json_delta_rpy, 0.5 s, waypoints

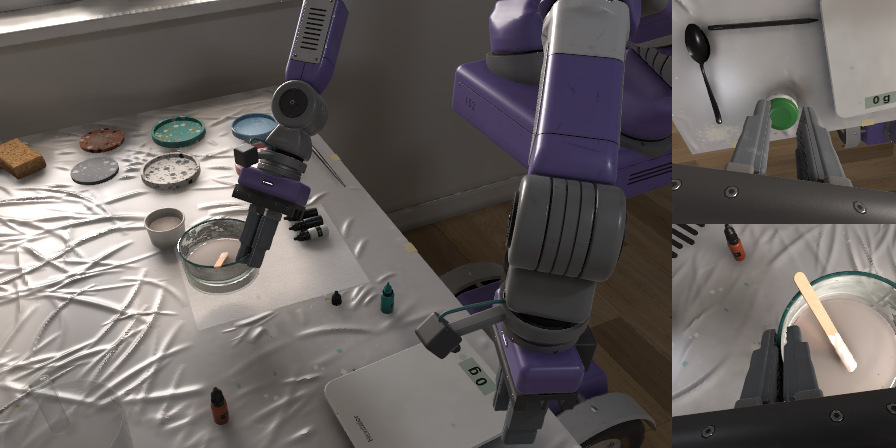R 633 61 111, 54 41 -73, 66 -74 8, 8. L 500 479 199, 0 0 -100, -38 -92 0, 26. Camera 789 741 704, -31 -72 -62, -91 40 -1

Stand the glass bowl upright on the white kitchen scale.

{"right": {"position": {"x": -94.2, "y": 179.9, "z": -0.8}, "rotation": {"roll": -1.7, "pitch": 0.3, "yaw": 0.1}, "grip": 0.00}, "left": {"position": {"x": -0.5, "y": 0.3, "z": 0.2}}}
